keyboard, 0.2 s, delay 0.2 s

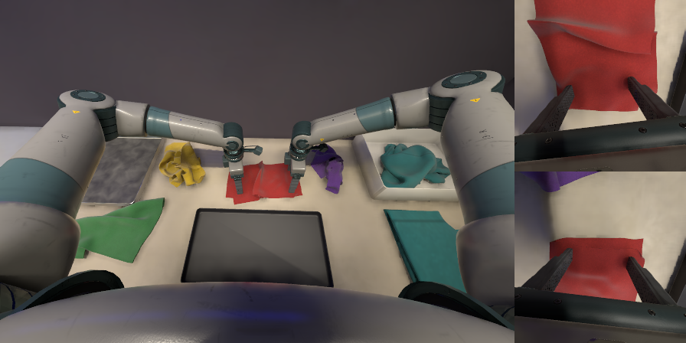R 146 671 420, 0 100 0, -6 0 -100, 100. L -79 671 414, 0 100 0, 15 0 -99, 100. Base. Camera 685, 0 82 57, 100 0 0

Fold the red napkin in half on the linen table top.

R> d4 q1 L> a7 r1 w4 e2
